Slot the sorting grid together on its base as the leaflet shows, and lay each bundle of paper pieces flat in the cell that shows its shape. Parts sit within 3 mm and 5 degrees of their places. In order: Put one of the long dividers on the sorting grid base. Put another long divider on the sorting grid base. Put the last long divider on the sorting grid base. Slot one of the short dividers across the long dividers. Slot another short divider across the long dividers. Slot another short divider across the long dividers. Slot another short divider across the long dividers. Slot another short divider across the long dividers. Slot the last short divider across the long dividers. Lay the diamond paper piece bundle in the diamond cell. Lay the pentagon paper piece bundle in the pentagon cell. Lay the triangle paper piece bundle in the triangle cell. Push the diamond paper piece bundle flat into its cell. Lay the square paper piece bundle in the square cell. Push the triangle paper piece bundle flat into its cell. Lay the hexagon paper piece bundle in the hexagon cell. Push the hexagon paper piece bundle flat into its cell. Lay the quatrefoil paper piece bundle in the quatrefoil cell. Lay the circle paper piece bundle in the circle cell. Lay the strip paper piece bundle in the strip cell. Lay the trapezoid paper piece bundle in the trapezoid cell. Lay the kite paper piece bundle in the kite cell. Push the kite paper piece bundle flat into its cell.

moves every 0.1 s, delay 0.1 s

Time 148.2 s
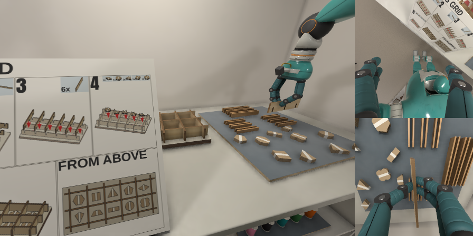C525 R595538364498600508464492593000t500492645i512509647m488509646e615440299 L431454239500600500569500572126t500575645i512426647m488426647e398431183 E454525

R447500490500487501500
R447500491499487500500
R447500490499487500500
R448500490500486501500
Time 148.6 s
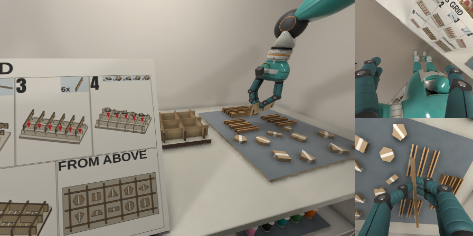C525 R572538360496600507447492584000t500492645i512509647m488509646e612441304 L431454239500600500569500572126t500575645i512426647m488426647e398431183 E454525

R448500490500486501500
R448501491500487500500
R447501492500487500500
R448501492500487501500
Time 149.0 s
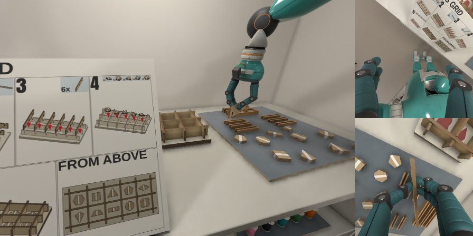C525 R550539355495600506431492572000t500492645i512509647m488509646e606444313 L431454239500600500569500572126t500575645i512426647m488426647e398431183 E454525

R448501491500486501500
R449501491500486500500
R449501490500487500500e467511524
R448501490500487500500e463509524
